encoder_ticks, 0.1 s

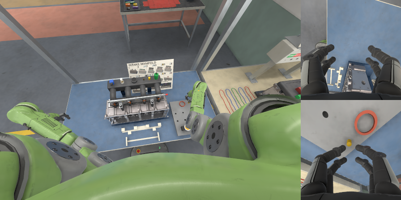R joints 30 22 -6 64 153 84 81, 493 -446 53, 12 -12 -99, 70 71 0, 23, tips 18 -20 147, 18 19 147, -18 19 147, -18 -19 147. L joints 52 -11 53 66 128 138 -94, 336 516 237, 0 -1 -100, 98 18 0, 84, tips 18 50 146, 18 -50 147, -18 -50 147, -18 50 147. Torso joints 830. Base. Camera 96 -9 936, 45 -6 -89, -14 -99 0
2388,2298,1985,2774,3792,3004,2971,23,18,-20,147,18,19,147,-18,19,147,-18,-19,147,2637,1922,2650,2798,3501,3621,983,84,18,50,146,18,-50,147,-18,-50,147,-18,50,147,830,0,0,2048

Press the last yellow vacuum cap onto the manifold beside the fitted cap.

2390,2305,1980,2759,3793,2983,2985,23,18,-19,147,18,19,147,-18,19,147,-18,-19,147,2637,1922,2650,2799,3501,3620,983,84,18,50,146,18,-50,147,-18,-50,147,-18,50,147,830,0,0,2048
